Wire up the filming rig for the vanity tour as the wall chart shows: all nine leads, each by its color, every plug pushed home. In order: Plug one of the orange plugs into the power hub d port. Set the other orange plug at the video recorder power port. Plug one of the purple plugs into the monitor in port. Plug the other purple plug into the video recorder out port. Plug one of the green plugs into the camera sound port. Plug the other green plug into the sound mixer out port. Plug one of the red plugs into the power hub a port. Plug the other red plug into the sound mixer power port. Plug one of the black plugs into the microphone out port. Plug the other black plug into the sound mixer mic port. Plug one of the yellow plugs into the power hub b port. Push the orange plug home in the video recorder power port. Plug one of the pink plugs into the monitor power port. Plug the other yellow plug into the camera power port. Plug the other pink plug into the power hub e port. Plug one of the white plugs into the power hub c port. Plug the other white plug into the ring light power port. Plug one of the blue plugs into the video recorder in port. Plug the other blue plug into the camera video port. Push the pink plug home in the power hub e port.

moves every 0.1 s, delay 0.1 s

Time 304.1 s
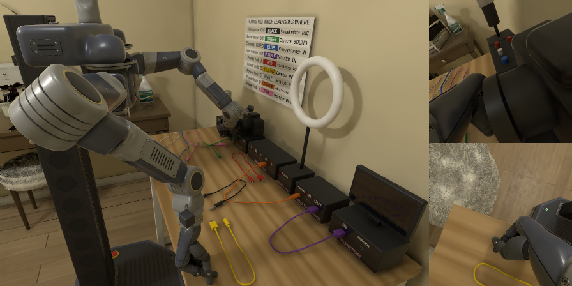C525 R498636362569570484428565474000t530555618i519539620m506545563r490543556l478542551e446528343 L524636551524596510542499409001t516465605i519443608m506455562r490457556l478458551e471542555

L504500503
hold
hold
L504500503
L505499504
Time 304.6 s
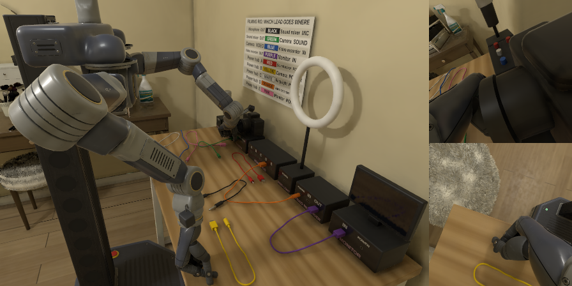C525 R498636362569570484428565474000t530555618i519539620m506545563r490543556l478542551e446528343 L524636551524597510542499409001t516465605i519443608m506455562r490457556l478458551e471542555

L506499504
hold
Lt505491496
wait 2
L506500504
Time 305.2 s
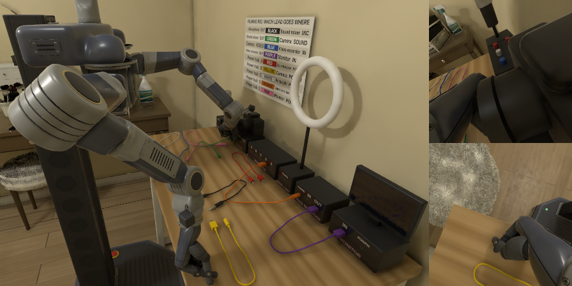C525 R498636362569570484428565474000t530555618i519539620m506545563r490543556l478542551e446528343 L524636551524597510542499409001t516465605i519443608m506455562r490457556l478458551e471542555

hold
L506499504
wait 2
L503499503
L500499501
L498500501
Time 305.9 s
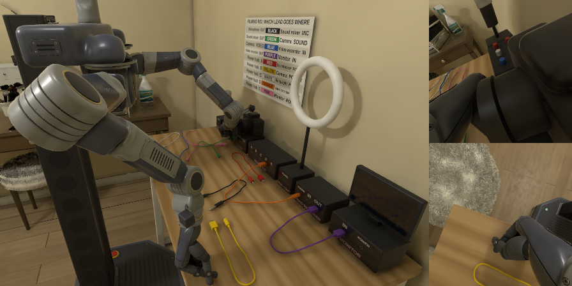C525 R498636362569570484428565474000t530555618i519539620m506545563r490543556l478542551e446528343 L524636551524596510542499409001t516465605i518443608m506455562r490457556l478458551e471542555

L496500500
hold
Lt504492497i502509494
Lt503494498i501508495
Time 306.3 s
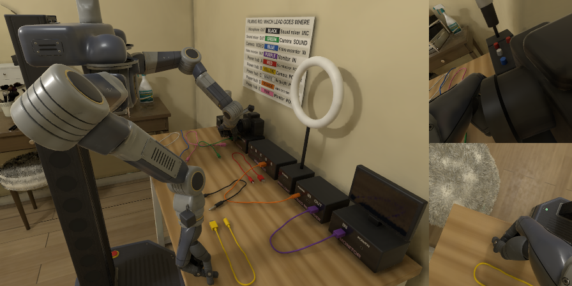C525 R498636362569570484428565474000t530555618i519539620m506545563r490543556l478542551e446528343 L524636551525596510542499409001t518465606i519444608m506455562r490457556l478458551e471541555

Lt502497499i501505497l500500499
Lt502495499i501506497
Lt502494498i502507496
L498500500t502492497i502509495
L497500499t502491496i502510494
L496500499t501494498i500507496
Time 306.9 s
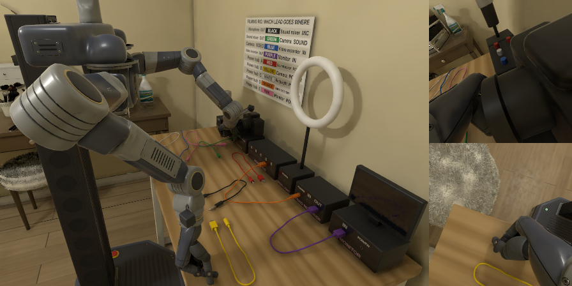C525 R498636362569570484428565474000t530555618i519539620m506545563r490543556l478542551e446528343 L524636551524596510542499409002t518466606i520444608m506455562r490457556l478458550e471541555

L496500499t501493497i500508495
Lt501492497i501509495
Lt501491496
Lt501490495i502510494
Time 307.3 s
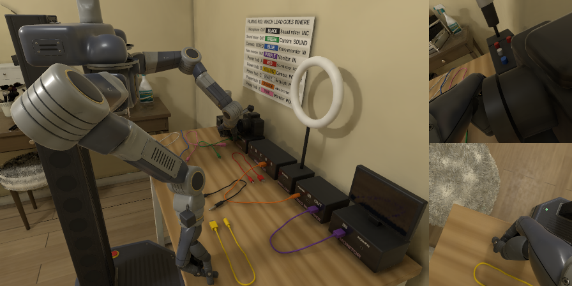C525 R498636362569570484428564474000t530555618i519539620m506545563r490543556l478542551e446528343 L523636551524596510542499409001t519466606i519444608m506455562r490457556l478458550e471541556

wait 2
L498500500t500495498i501505497
L499500501t500500501i500501500
Lt500502500i500499500
Lt501503500i500498500
L499500501t500504499i499496499
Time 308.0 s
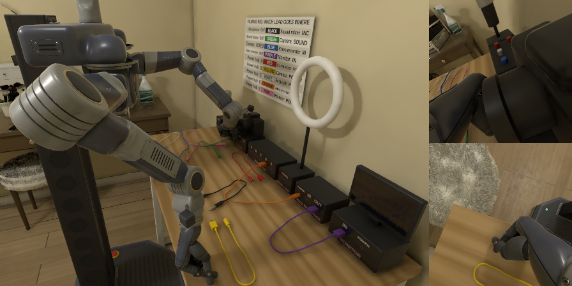C525 R498636362569570484428565474000t530555618i519539620m506545563r490543556l478542551e446528343 L523636551524597510542499409004t519468606i518442608m506455562r490457556l478458550e471541555

Lt500507500i499490499m500501503r500501502l500501501
Lt498508500i499490500m500501507r500504504l500501503
Lt498504500m500502507r500501505l501502506
L499498500t499499500i500499500m500501507r500501503l500501504
